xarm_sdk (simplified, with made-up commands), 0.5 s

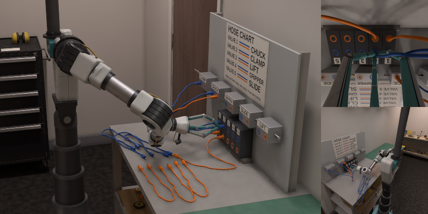R 668 -118 102, 98 -1 -17, 10 86 49, 6, tips 0 -3 197, 11 13 197, -7 4 200. Base. Camera -233 -2191 1025, 28 90 -34, 96 -29 1
arm.set_servo_cartesian([668.0, -118.2, 102.1, 109.3, 58.5, 105.9])
arm.set_gripper_position(31)
arm.move_thumb(0.0, -3.3, 197.5)
arm.move_index(10.9, 13.1, 197.5)
arm.move_middle(-7.2, 4.2, 199.6)
base.move(0.0, 0.0, 0.0)

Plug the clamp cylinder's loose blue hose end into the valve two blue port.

arm.set_servo_cartesian([666.8, -116.3, 102.1, 109.3, 58.4, 106.0])
arm.set_gripper_position(66)
arm.move_thumb(0.0, -7.6, 200.0)
arm.move_index(20.0, 16.0, 199.3)
arm.move_middle(-5.2, 2.9, 199.6)
base.move(-0.1, 0.0, 0.0)
